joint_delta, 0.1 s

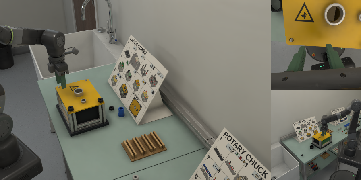R joints -14 11 102 0 66 25, 412 20 1074, 0 0 -100, -20 -98 0, 42. Torso joints 477. Base. Camera -272 -1128 1923, 59 58 -57, 69 -72 -1

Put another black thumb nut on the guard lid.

B519549500
